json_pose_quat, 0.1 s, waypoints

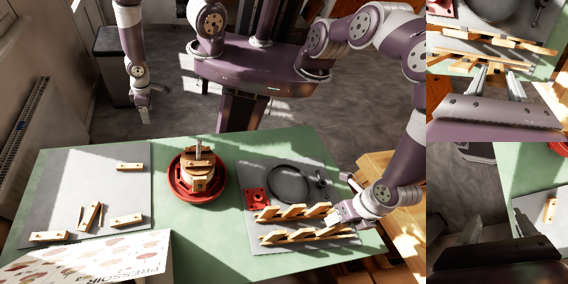R 203 -383 132, 0 0 -100, 95 32 0, 70. L 469 341 148, -1 0 -100, -30 95 0, 45. Base. Camera 744 -41 760, -60 -6 -80, -22 97 9
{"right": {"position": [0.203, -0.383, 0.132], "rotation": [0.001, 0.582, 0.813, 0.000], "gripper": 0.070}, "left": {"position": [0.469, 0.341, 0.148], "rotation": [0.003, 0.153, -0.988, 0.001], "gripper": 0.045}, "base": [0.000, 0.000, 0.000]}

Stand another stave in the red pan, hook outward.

{"right": {"position": [0.203, -0.384, 0.132], "rotation": [0.003, 0.579, 0.815, 0.001]}, "left": {"position": [0.469, 0.338, 0.165], "rotation": [0.001, 0.148, -0.989, 0.002], "gripper": 0.035}, "base": [0.000, 0.001, 0.000]}
